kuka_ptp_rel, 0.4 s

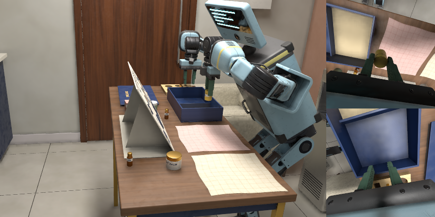R joints 144 41 -90 124 -69 93 -7, 394 -144 111, 0 0 -100, 100 0 0, 34. L joints 143 47 -79 121 -65 104 -101, 395 189 162, 0 0 -100, 0 100 0, 31. Torso joints 322. Base. Camera 859 1498 589, -18 -92 -35, -98 18 4

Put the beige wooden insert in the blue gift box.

R: PTP_REL {A1 -1.06, A2 10.80, A3 0.07, A4 2.99, A5 -1.51, A6 2.48, A7 -7.34}
L: PTP_REL {A1 -0.06, A2 0.01, A3 -0.04, A4 0.06, A5 -0.05, A6 -0.05, A7 0.02}
L: GRIP(25.2)
